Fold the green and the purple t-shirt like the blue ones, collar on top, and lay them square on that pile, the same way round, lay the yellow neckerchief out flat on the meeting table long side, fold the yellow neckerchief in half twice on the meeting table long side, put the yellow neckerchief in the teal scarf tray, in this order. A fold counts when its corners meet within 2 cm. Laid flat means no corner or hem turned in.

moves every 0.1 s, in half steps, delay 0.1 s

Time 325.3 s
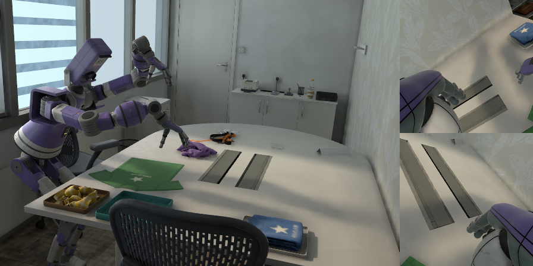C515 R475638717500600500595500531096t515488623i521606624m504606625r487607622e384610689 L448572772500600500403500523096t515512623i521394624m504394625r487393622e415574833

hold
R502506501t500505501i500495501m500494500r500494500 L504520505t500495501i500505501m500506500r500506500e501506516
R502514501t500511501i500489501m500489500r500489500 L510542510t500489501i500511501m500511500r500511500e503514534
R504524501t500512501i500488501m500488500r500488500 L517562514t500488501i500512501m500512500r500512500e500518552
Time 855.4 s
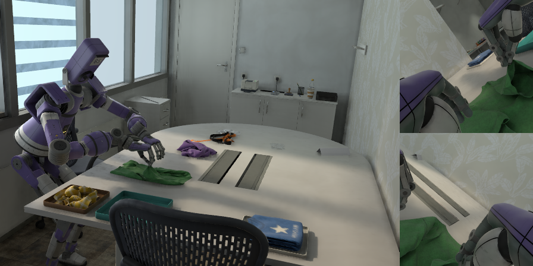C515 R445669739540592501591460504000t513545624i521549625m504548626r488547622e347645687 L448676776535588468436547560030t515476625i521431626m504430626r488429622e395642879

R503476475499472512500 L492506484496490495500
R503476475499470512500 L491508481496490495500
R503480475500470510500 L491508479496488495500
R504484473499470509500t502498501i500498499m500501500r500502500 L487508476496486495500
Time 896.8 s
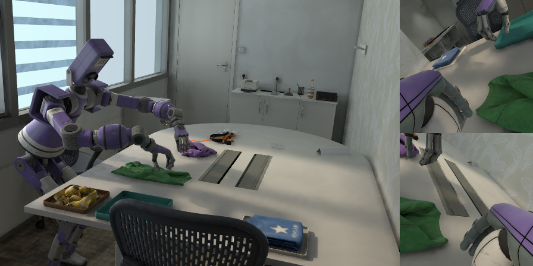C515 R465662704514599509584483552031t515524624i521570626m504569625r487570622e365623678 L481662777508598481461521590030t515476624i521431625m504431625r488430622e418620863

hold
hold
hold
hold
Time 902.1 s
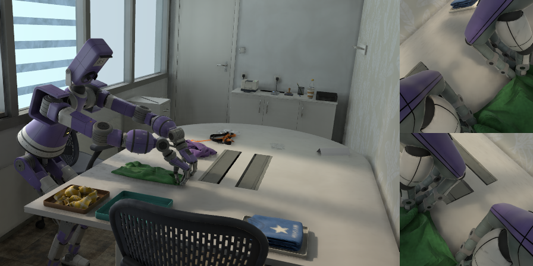C515 R486688727498600500600502506000t515536625i521549625m504550626r487548622e390627713 L493688753499600501419498559001t515463625i522447626m504446626r488453621e421625817

Rt501517494i499492497m500494497 Lm500506499
R498500499501498498500t502525490i498488495m501491496 L500496500t501486496i499508497m500502498e504490505
R497490498501498496500t502525489i498488494m501491495e495494477 L498486503498502499500t502477492i499512495m500503497
R494478498501498496500i499488494 L494476505497502498500t503471488i499516493m501505496
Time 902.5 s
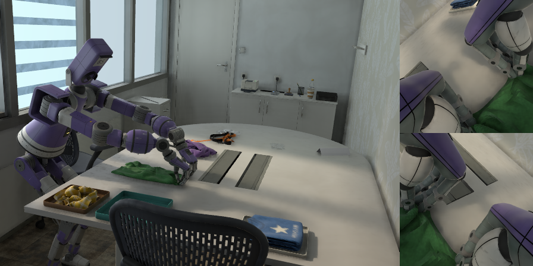C515 R486688727498600500600502507000t515540625i521547624m503550626r487547622e390628712 L493688753499600501419498559000t514464625i521447626m504451626r488453621e422624818

R490466500502498494500m501491495 L488468506496502495500
R486462502500498493500 L485464507496502495500t503473489
R485462504500496493500i498487494 L487462505495504494500i495514494
R487468505502496494500 L488466504
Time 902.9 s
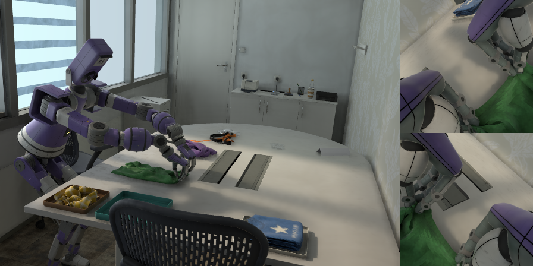C515 R484683727502600500600498508000t515540624i521548625m504550626r487547622e387626704 L492683754502600499420502560000t515460625i525449626m505448625r488453621e424621827

R488472504501498496500 L490474503497502498500
R490482503 L494486501
L497496500498500499500
hold
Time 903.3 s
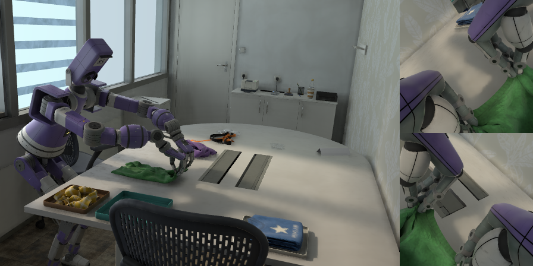C515 R481675728507600500599493510000t515541624i522548625m504550626r487547622e384624699 L489676755505600496422506562000t514460625i523448626m505448626r488453621e424620832

hold
hold
R498498499 L499498502
R494488501500500497500 L493486503498500499500
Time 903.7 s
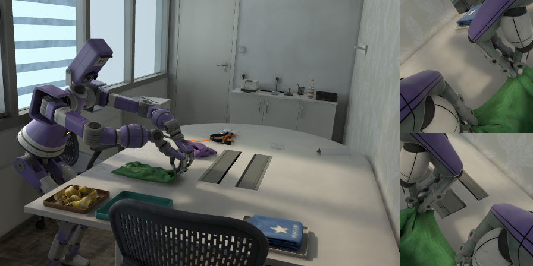C515 R481675728506600500599493510000t515541624i522548625m504550626r487547622e384624699 L489676755505600496422507562000t514460625i523448626m505448626r488453621e424620832

R486474502502498494500 L488470504498502496500
R477458505503498492500 L475456507496504495500
R471450506501498491500 L468448511495502494500
R468450511501496491500e475482463 L465448515495502494500e497478552
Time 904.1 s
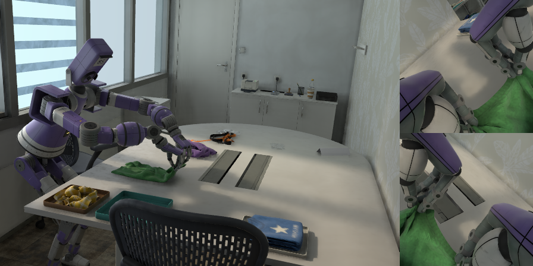C515 R478669729511599501599489511000t515541624i522548625m504550626r487547622e381623694 L485669756509599493423511563000t514460625i523448626m505448626r488453621e424618838

R462452512501496491500 L464450516493504493500e496478551
R459456513500496493500 L462456515495504494500
R456458513500496493500 L460460516495504494500
R455462515503498492500 L457462516495502494500
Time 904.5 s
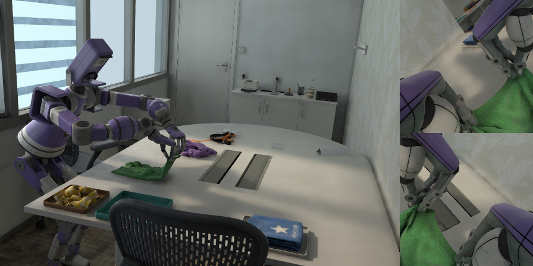C515 R470658731518598502597482514000t515541624i522548625m504550626r487547622e375620686 L477658759514598489425518564000t514460625i523448626m505448626r488453621e423614849

R451464517503498492500 L456464518493502495500
R447466519503496492500 L453466518493504495500
R446472518502496494500 L453470518496504495500
R452480515501498496500 L458478514498502496500
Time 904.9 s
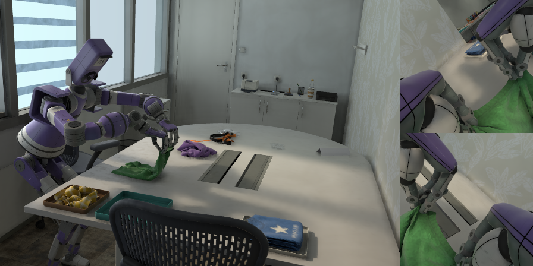C515 R460651735524597504596476515000t515541624i522548625m504550626r487547622e369620680 L469651762518597484427524564000t514460625i523448626m505448626r488453621e421612859

R465486512501498496500e483492486 L468484511497502498500e490492525
R483494507 L483494507e494492515
hold
hold
